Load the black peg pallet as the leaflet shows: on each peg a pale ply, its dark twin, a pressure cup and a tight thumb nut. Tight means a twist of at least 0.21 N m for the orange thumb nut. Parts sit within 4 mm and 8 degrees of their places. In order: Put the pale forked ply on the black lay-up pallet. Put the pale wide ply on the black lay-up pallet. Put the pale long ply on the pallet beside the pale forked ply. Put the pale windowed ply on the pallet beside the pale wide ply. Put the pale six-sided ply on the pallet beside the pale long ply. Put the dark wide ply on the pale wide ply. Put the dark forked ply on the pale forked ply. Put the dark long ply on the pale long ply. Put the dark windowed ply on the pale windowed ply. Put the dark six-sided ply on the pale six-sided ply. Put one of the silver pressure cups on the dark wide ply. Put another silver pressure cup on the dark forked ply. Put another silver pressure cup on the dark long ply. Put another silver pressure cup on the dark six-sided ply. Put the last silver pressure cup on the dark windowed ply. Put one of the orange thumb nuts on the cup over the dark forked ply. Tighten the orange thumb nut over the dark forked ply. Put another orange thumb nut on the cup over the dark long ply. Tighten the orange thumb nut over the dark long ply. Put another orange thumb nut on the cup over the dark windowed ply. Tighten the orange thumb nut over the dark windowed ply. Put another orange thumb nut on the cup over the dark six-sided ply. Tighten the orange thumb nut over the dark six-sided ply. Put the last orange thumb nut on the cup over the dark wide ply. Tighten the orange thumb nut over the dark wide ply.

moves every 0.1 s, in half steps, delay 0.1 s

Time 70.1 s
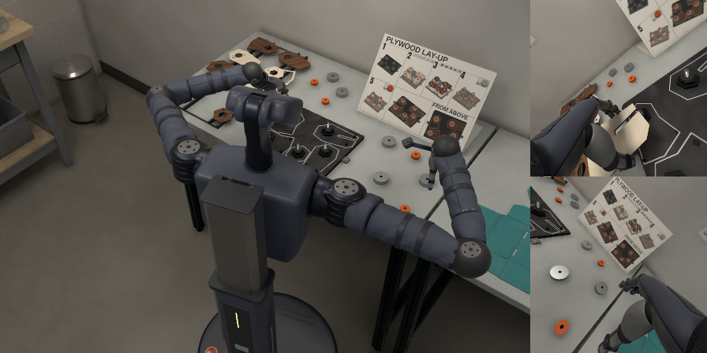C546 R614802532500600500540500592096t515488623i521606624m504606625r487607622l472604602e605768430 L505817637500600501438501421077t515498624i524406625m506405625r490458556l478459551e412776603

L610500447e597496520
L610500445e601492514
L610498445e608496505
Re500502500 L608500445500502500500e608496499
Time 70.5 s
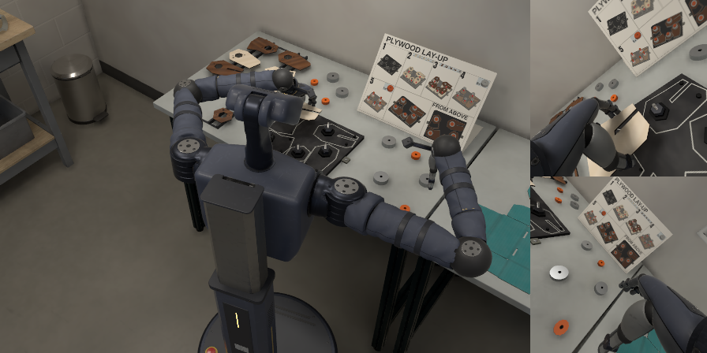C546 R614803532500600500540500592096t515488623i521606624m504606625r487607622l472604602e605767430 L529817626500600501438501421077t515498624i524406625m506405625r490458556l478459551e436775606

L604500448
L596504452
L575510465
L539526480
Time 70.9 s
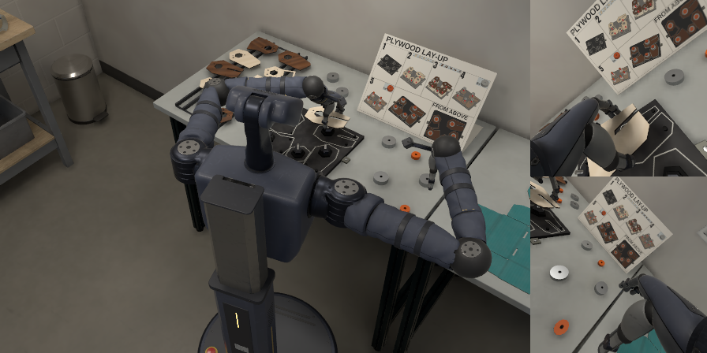C546 R615802532500600500540500592096t515488623i521606624m504606625r487607622l472604602e605768430 L552817615500600501437501422077t515498624i524406625m506405625r490458556l478459551e457776604

L514526491
L502514498
hold
hold
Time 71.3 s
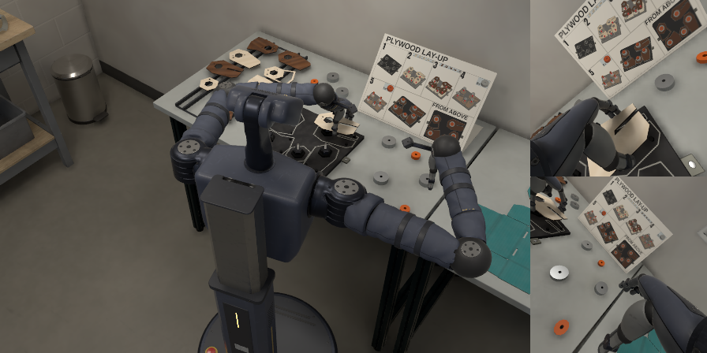C546 R614802532500600500540500592096t515488623i521606624m504606625r487607622l472604602e605768430 L555822613500600501438501422077t515498624i524406625m506405625r490458556l478459551e459778603

L500520498502500504500t503469498m499516499r500499499
L500542498504498506500
L500544498502498504500e512514495
L500536500e504510498
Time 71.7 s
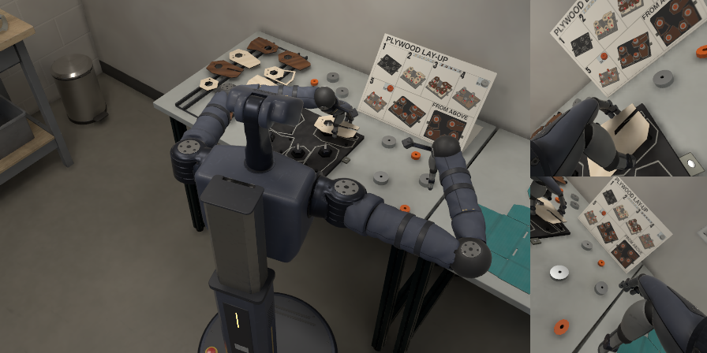C546 R614802531500600500540500592096t515488623i521606624m504606625r487607622l472604602e605768430 L555826613498600503438501421077t516498625i524406625m506405625r490457556l478459551e460780603

L500528500
L498522498
L498512498
Lt500468497
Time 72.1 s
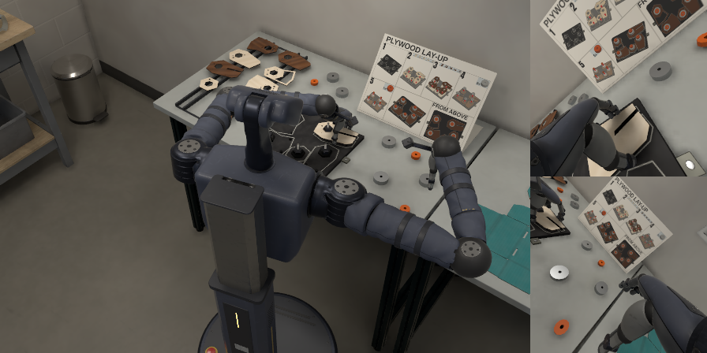C546 R615802531500600500540500592096t515488623i521606624m504606625r487607622l472604602e605767430 L555833613498600503438501421077t517498625i524407625m505405625r490457556l478459551e460782602

hold
L500500500
Lt500476499i500512501m500512500
Lt500492500i500504500m500504500
Lt500501500i500499500m500499500
L500500502t500502500i500498500m500498500
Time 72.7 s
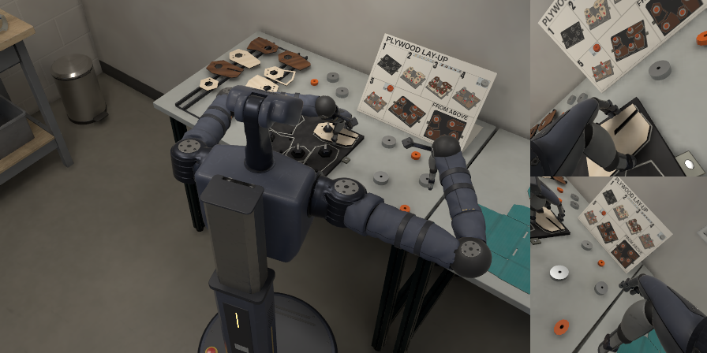C546 R615802532500600500540500592096t515488623i521606624m504606625r487607622l472604602e605767430 L555834613498600503438501421080t516500624i524406625m506404625r490457556l478459551e460782602

L500494502t500502500i500497500m500497500
L500472500t500503500i500496500m500496500
L498444500500498500500t500506500i500495500m500495500r500502504l500500503
L490422502t499505500i500497500m500498500l500501503
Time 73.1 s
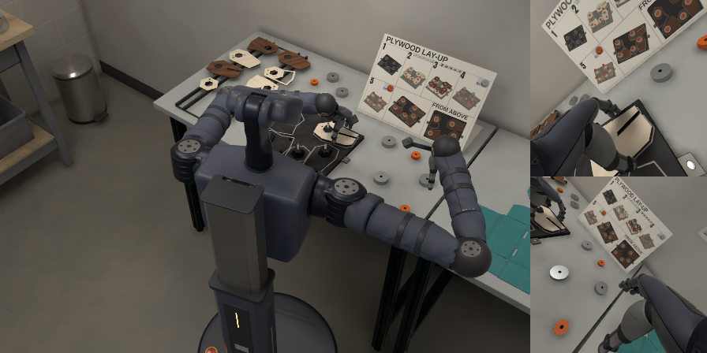C546 R615802532500600500540500592096t515488623i521606624m504606625r487607622l472604602e605767430 L555827613498600503439501421090t516504624i524400625m506400626r490458557l478459552e460780602

L476410507500496500500r500502507l501502506e482448509
L445424516500490500500m501501500r500500504l500501503
L415448524500484500500r500500502l500500503
L395474530498480500500r500500502l500500502
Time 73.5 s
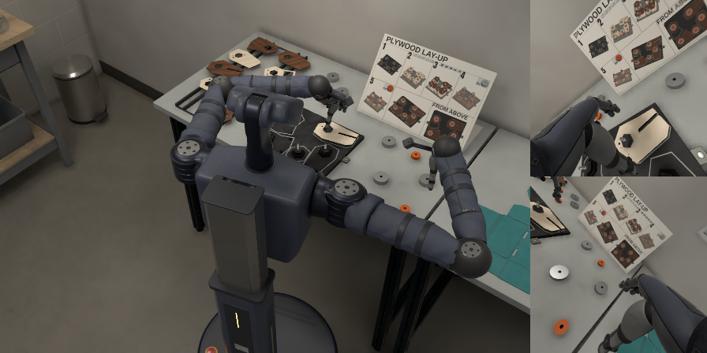C546 R615803531500600500540500592096t515488623i521606624m504606625r487607622l472604602e605768430 L544811616498600503445501417093t515507624i524399625m506399625r490459563l478460557e451771605

L387494535498480500500e402498512
Re500502500 L385502535498480500500r500500502e400496506
L385502533498478500500r500500502l501500501
L385502533498478500500
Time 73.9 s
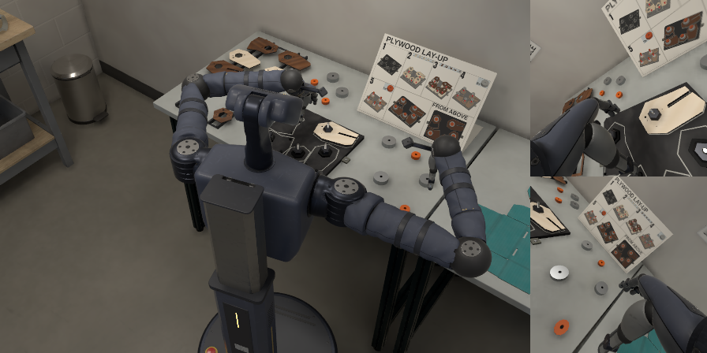C546 R614803531500600500540500592096t515488623i521606624m504606625r487607622l472604602e605768430 L519811623498600502459501409093t515507624i524400625m507399626r490459565l478460558e428771606

L385500533500478500500
L385500533500480502500l500501501
L385500533498480500500e407500472
L387500533498478500500e408498466
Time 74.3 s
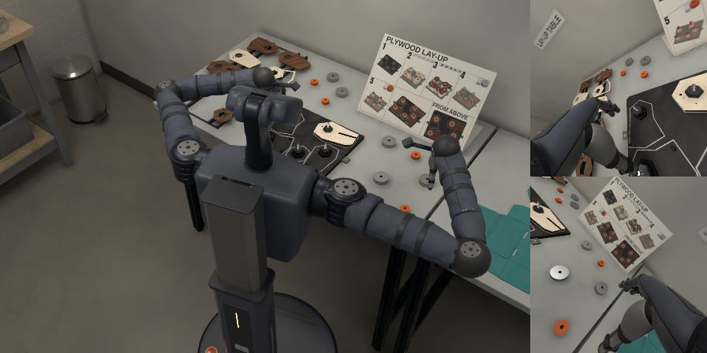C546 R614802532500600500540500592096t515488623i521606624m504606625r487607622l472604602e605768430 L496810629498600501472501404093t515507624i524400625m507399626r490459566l479461560e412772603

L387500533500478500500e412498460
L387500533500480500500e416500456
L385500533500480500500e420500451
L385500533500478500500e428500449
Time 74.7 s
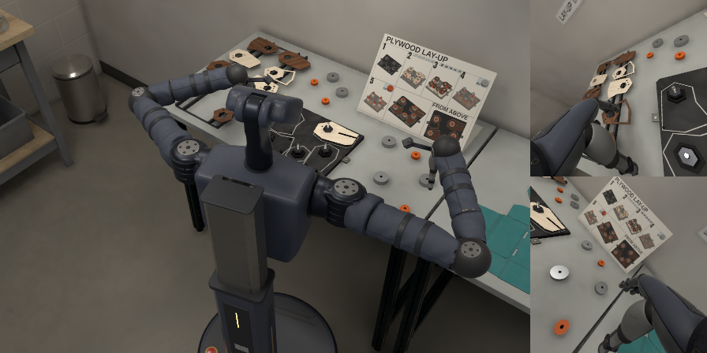C546 R615802531500600500540500592096t515488623i521606624m504606625r487607622l472604602e605768430 L471811636499600501488501401093t515507624i524400625m507399626r490459566l479461560e392772594

L387500533500478500500e436500447
L397500530500482500500e444500450
L409500528500484500500
L431500521500486500500
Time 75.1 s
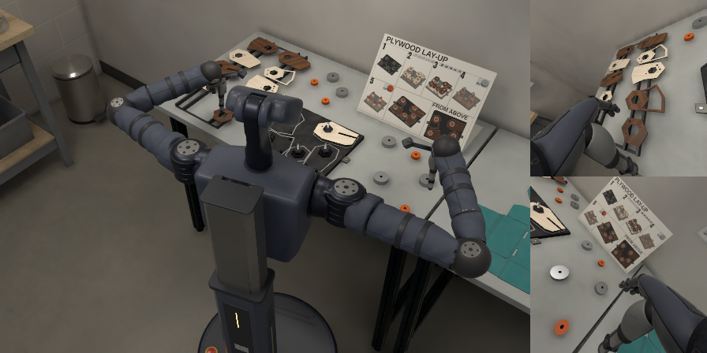C546 R614802531500600500540500592096t515488623i521606624m504606625r487607622l472604602e605768430 L445811644500600500505500400093t515507624i524400625m507399626r490459566l479461560e375772580

L454500512500490500500
L476498507
hold
hold
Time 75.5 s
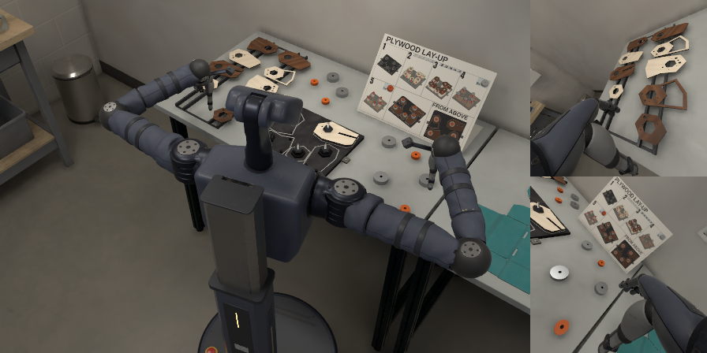C546 R614802531500600500540500592096t515488623i521606624m504606625r487607622l472604602e605768430 L438810646500600500509500400093t515507624i524400625m507399626r490459566l479461560e373772577

hold
B500500499
B500500494
B501500487
B502500480
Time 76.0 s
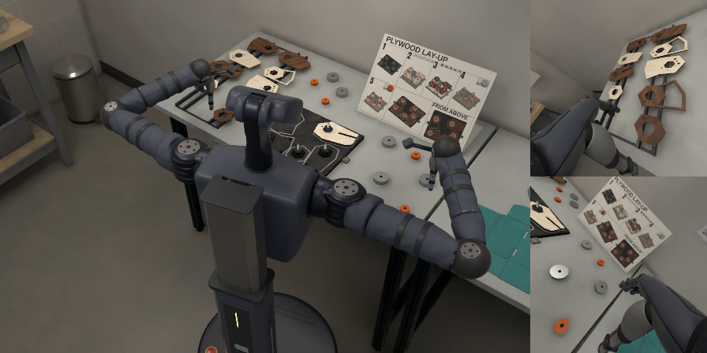C546 R615802529500600500541500591096t515488623i521606624m504606625r487607622l472604602e604768428 L441810646500600500507500400093t515507624i524400625m507399626r490459566l479461560e374772579

R502500498 L502500500 B502500473
B502500467
L502500500 B502500461
B503500456
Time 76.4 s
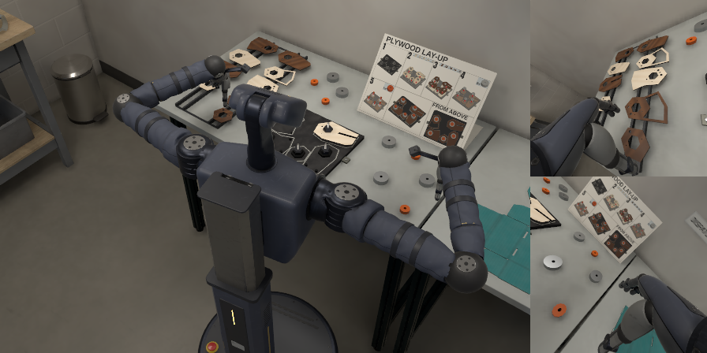C546 R619802516500600500550500587096t515488623i521606624m504606625r487607622l472604602e598768416 L458810650500600500497500400093t515507624i524400625m507399626r490459566l479461560e385772590

L502500500 B504500451
B504500445
B504500440
R500500496 B504500436
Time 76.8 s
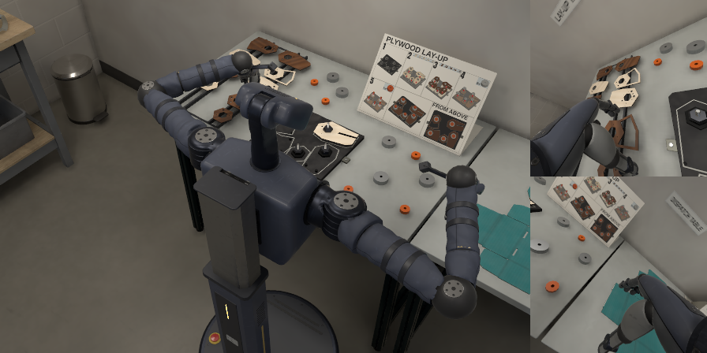C546 R624802495500600500564500577096t515488623i521606624m504606625r487607622l472604602e586768399 L487811653500600500481500402093t515507624i524400625m507399626r490459566l479461560e404772606

B505500432
B505500428
L502500500 B505500425
B505500422
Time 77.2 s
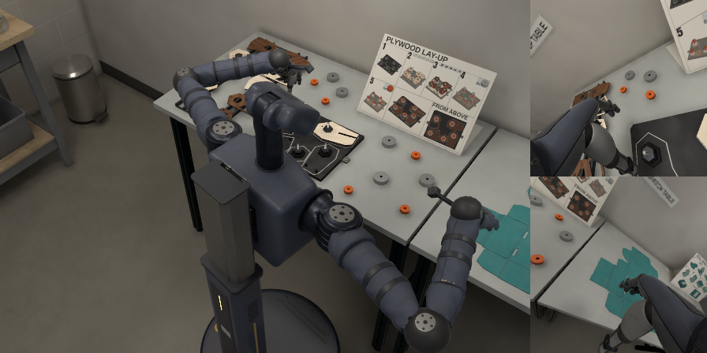C546 R623802465500600500579500561096t515488623i521606624m504606625r487607622l472604602e565768380 L524811650500600500460500408093t515507624i524400625m507399626r490459566l479461560e434772622

B506499420
B506499418
B505499417
B505499417
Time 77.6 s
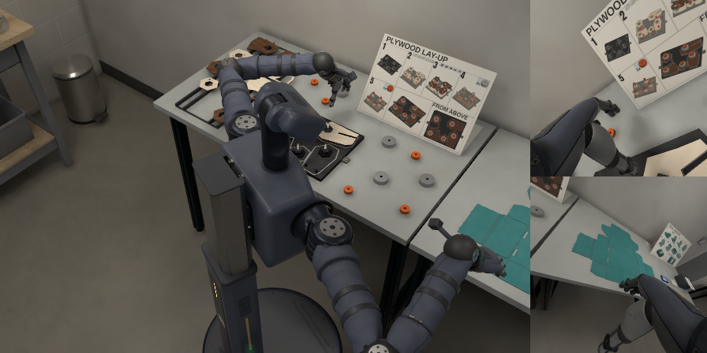C546 R616802436500600500590500543096t515488623i521606624m504606625r487607622l472604602e545768368 L561811638500600500441500419093t515507624i524400625m507399626r490459566l479461560e461772630

B506499417
B506499417
B506499418
B506499420
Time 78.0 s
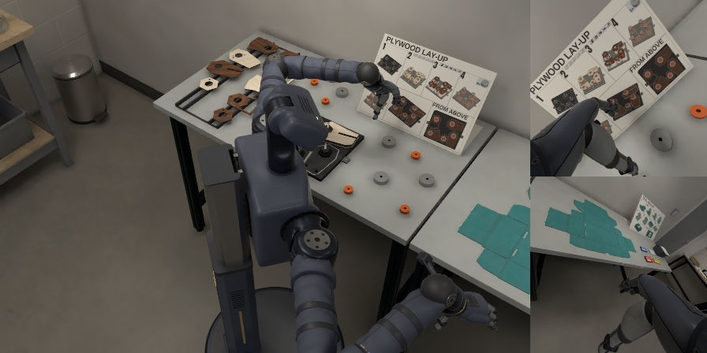C546 R598802402500600500599500515096t515488623i521606624m504606625r487607622l472604602e506768356 L602811611500600500420500440093t515507624i524400625m507399626r490459566l479461560e509772631

B505499423
B505499426
B505499428
B504499432
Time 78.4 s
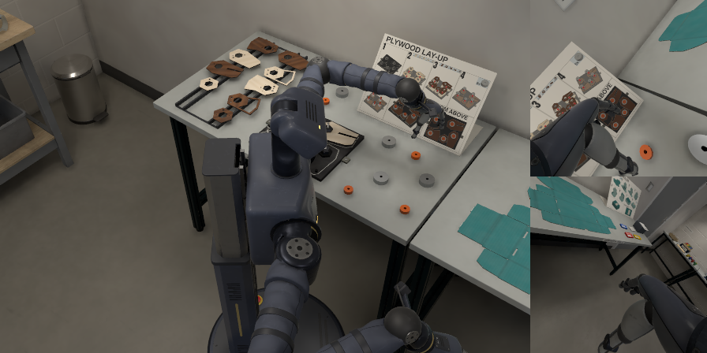C546 R579802381500600500600500494096t515488623i521606624m504606625r487607622l472604602e484768355 L626810586500600500410500457093t515507624i524400625m507399626r490459566l479461560e536772625

B504499436
B504499440
B504499445
B503499450
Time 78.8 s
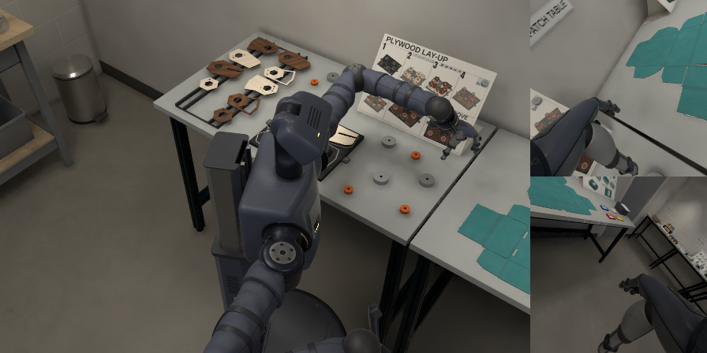C546 R555802364500600500596500473096t515488623i521606624m504606625r487607622l472604602e453768361 L646810554500600500402500478093t515507624i524400625m507399626r490459566l479461560e569772610

B503499456
L498500502 B502500462
R502500502 B502500468
B501500473
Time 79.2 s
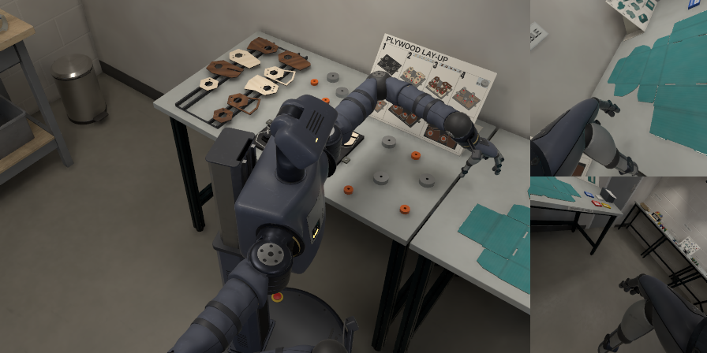C546 R542802358500600500593500463096t515488623i521606624m504606625r487607622l472604602e442768365 L652811536500600500401500489093t515507624i524400625m507399626r490459566l479461560e581772602

L500500502 B501500480
B501500487
R502498500 L500500504 B500500493
L500500502 B497500496
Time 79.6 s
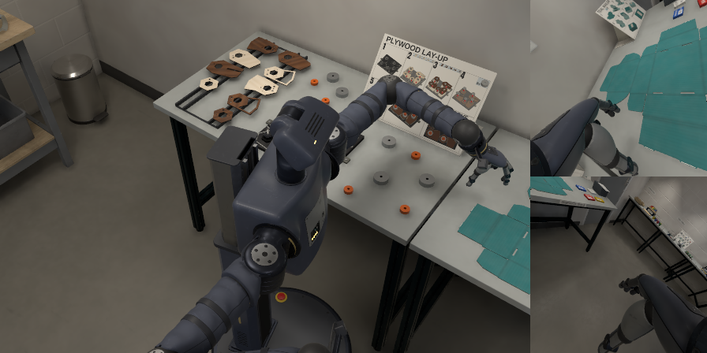C546 R536802355500600500591500458096t515488623i521606624m504606625r487607622l472604602e434768368 L655811527500600500400500494093t515507624i524400625m507399626r490459566l479461560e589772596

B489500491
B478500482
R492498502 B467500472
L492494500 B458501463
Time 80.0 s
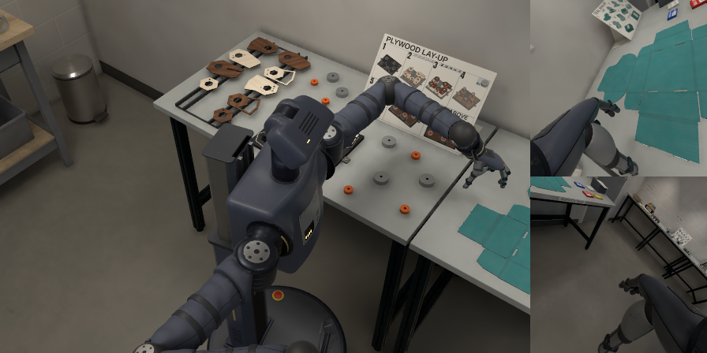C546 R523803357500600500589500454096t515488623i521606624m504606625r487607622l472604602e421768374 L649811525500600500400500498093t515507624i524399625m507399626r490459566l479461560e585772596

R492498502 B450502456
B443503451
B438503449
L498498502 B436503448
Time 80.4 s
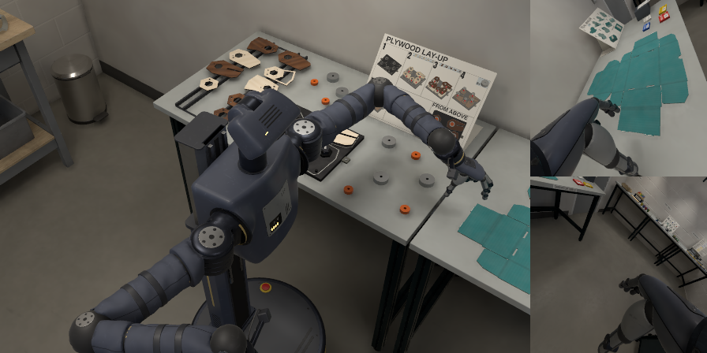C546 R482803366500600500581500442096t515488623i521606624m504606625r487607622l472604602e384768397 L630811514500600500401500512093t515507624i524400625m507399626r490459566l479461560e577772593

R498498502 B435504447
B435504447
B438503451
B443503456
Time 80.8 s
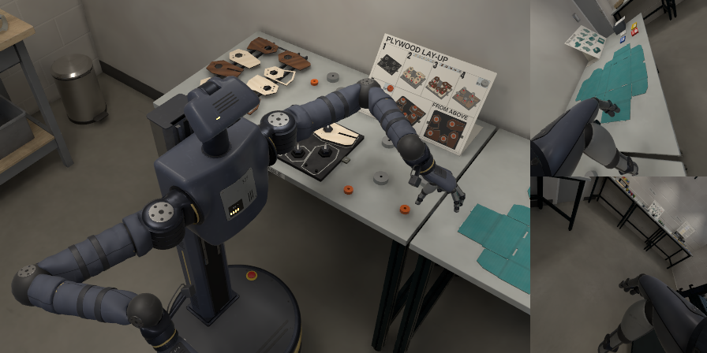C546 R442802382500600500572500431096t515488623i521606624m504606625r487607622l472604602e354768422 L610810507500600500403500526093t515507624i524400625m507399626r490459566l479461560e570772592

B449503460
B457502467
B467502476
R506502498 L504504500 B477501484
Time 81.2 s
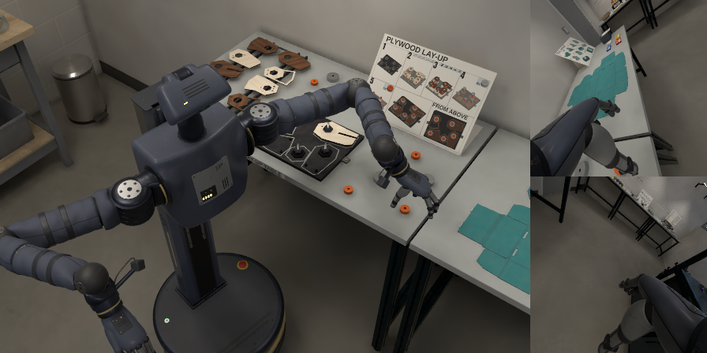C546 R410802399500600500564500423096t515488623i521606624m504606625r487607622l472604602e326768451 L592810503501600500407501537093t515507624i524400625m507399626r490459566l479461560e562772593

R508502496 L506504500 B488501493
B496501501
B498501507
B497501516
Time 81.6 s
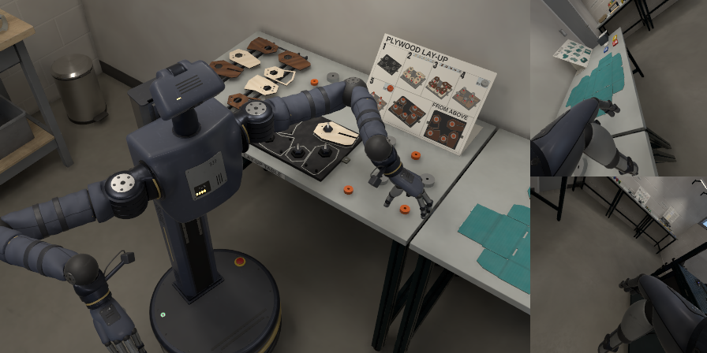C546 R406803402500600500563500422096t515488623i521606624m504606625r487607622l472604602e320768458 L589811505500600500408500539093t515507624i524400625m507399626r490459566l479461560e559772595

B495501525
L498498506 B492501533
B490501541
R502500502 B489500549
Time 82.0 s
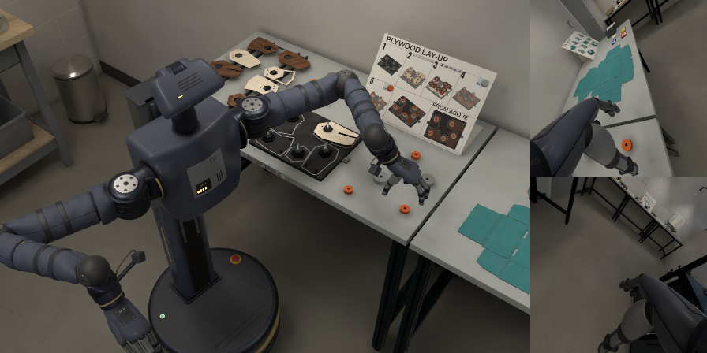C546 R417802404500600500570500428096t515488623i521606624m504606625r487607622l472604602e327768451 L590811523500600500405500530093t515507624i524400625m507399626r490459566l479461560e551772610

R502500500 B487500556
R502500500500498500500 L500500502 B486500561
B484500568
B483500573
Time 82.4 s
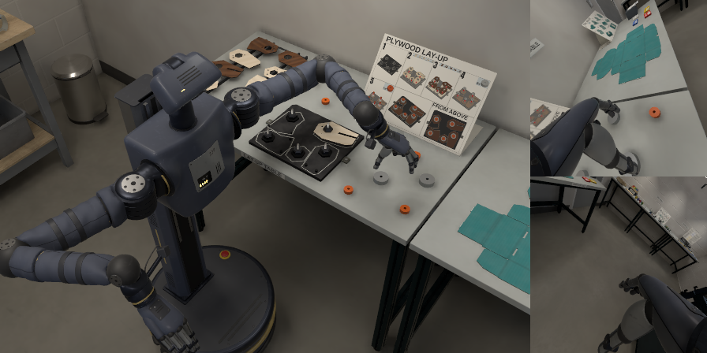C546 R438803408500600500582500443096t515488623i521606624m504606625r487607622l472604602e340768439 L587811557500600500401500512093t515507624i524400625m507399626r490459566l479461560e533772635

B482499578
B481499582
L500500502 B481499584
R500498500 B481499586
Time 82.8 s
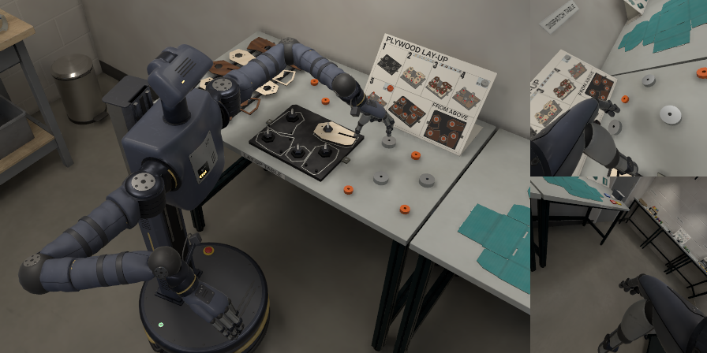C546 R463802420500600500593500463096t515488623i521606624m504606625r487607622l472604602e361768427 L573811599500600500401500489093t515507624i524400625m507399626r490459566l479461560e503772663

B480499587
R500500500 B480499586
B480499585
B481499583
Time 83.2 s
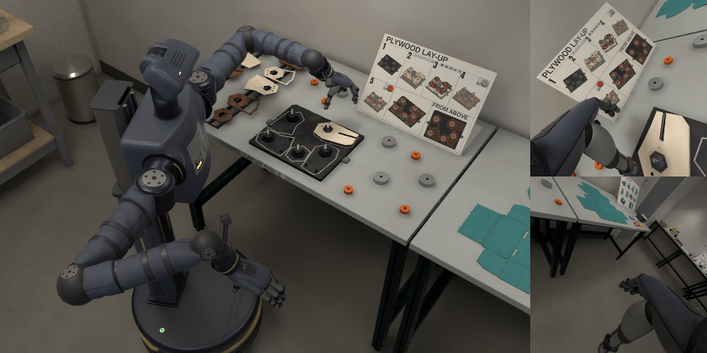C546 R486802439500600500599500487096t515488623i521606624m504606625r487607622l472604602e386768420 L549811639500600500406500465093t515507624i524400625m507399626r490459566l479461560e465772684

B482499580
B483499576
L500500498 B484499570
B485499564
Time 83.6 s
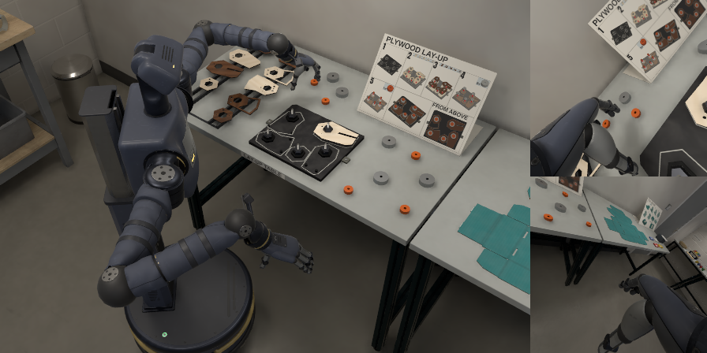C546 R503802460500600500600500509096t515488623i521606624m504606625r487607622l472604602e409768419 L519811669500600500416500445093t515507624i524400625m507399626r490459566l479461560e427772694

R498500498 L500498498 B486499558
B488499551
L502500498 B490499543
B491499534
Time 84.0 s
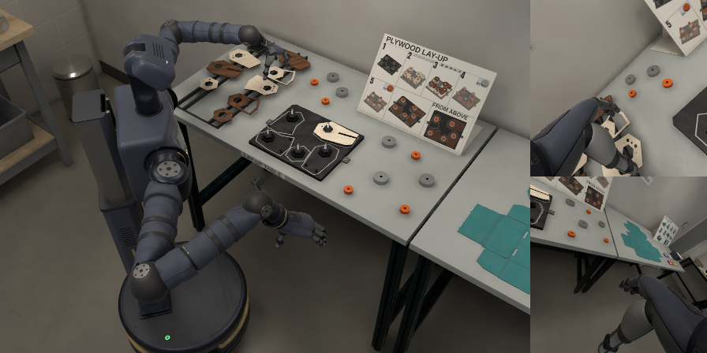C546 R511802476500600500597500525096t515488623i521606624m504606625r487607622l472604602e425768422 L495810685500600500426500433093t515507624i524400625m507399626r490459566l479461560e400772696

B493500525
R500500498 B496500516
R500500496500502500500 L504498498 B498500508
L504500498
